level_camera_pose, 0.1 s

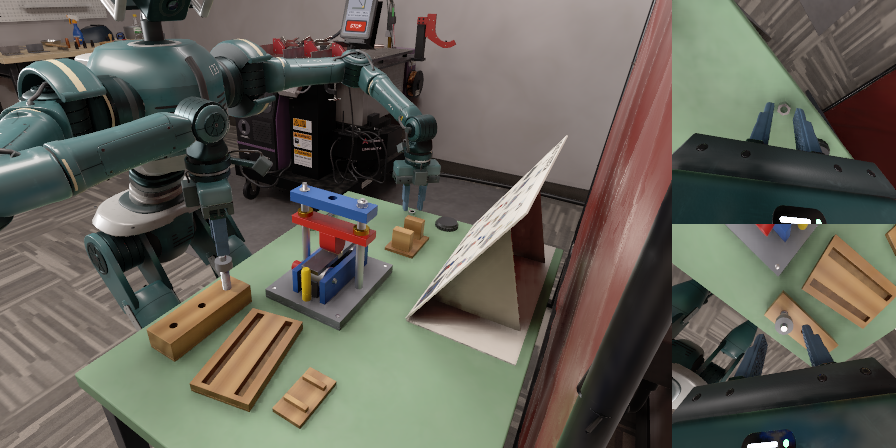R -197 379 619, 0 100 1, 38 1 -93, 50. L 209 497 996, 0 100 0, 100 0 9, 28. Base. Camera 522, 1 49 87, 100 -1 0
R451595405500600501538501407050 L552624499500600500600500509028 B500500500

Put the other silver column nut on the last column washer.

L552626499500600500600500509028
